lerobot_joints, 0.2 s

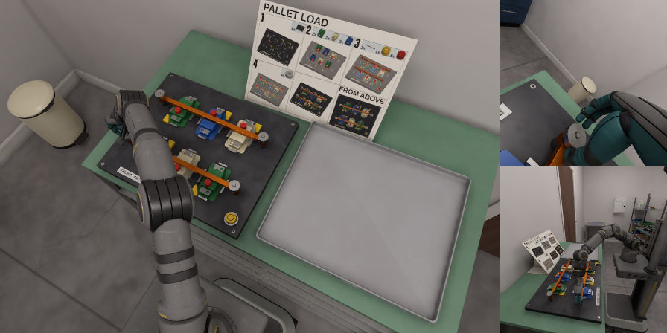R joints -31 54 28 60 5 42 -50, 411 487 78, 0 0 -100, 0 100 0, 36, tips 10 13 104, 20 62 105, 5 62 105. Torso joints 541. Base. Camera 162 -118 869, 36 26 -90, 47 -88 -7
{"j1.pos": -31.4, "j2.pos": 54.4, "j3.pos": 28.1, "j4.pos": 60.2, "j5.pos": 5.4, "j6.pos": 42.0, "j7.pos": -50.1, "grip.pos": 45, "thumb_x.pos": 10.2, "thumb_y.pos": 13.4, "thumb_z.pos": 104.2, "index_x.pos": 20.1, "index_y.pos": 62.2, "index_z.pos": 105.4, "middle_x.pos": 5.2, "middle_y.pos": 62.5, "middle_z.pos": 105.1, "t1.pos": 541.0, "forward.pos": 0.0, "left.pos": 0.0, "turn_left.pos": 0.0}

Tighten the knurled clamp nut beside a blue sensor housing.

{"j1.pos": -30.3, "j2.pos": 53.1, "j3.pos": 28.5, "j4.pos": 62.8, "j5.pos": 5.8, "j6.pos": 41.0, "j7.pos": -50.7, "grip.pos": 38, "thumb_x.pos": 13.2, "thumb_y.pos": 15.0, "thumb_z.pos": 104.2, "index_x.pos": 20.1, "index_y.pos": 57.8, "index_z.pos": 105.4, "middle_x.pos": 4.9, "middle_y.pos": 58.0, "middle_z.pos": 105.1, "t1.pos": 541.0, "forward.pos": -0.1, "left.pos": 0.0, "turn_left.pos": 0.0}
